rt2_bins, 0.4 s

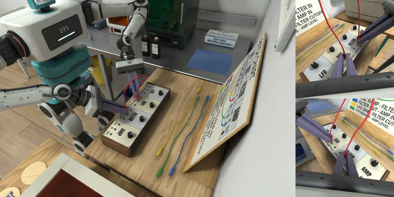R 514 -112 91, 54 55 -63, 71 -70 0, 10. L 513 -4 91, 54 -54 -64, -71 -71 0, 10. Base. Camera 882 -509 657, -38 62 -69, 87 49 -4

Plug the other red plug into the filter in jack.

0 128 128 125 128 128 128 254 128 128 125 128 128 128 255 128 128 128
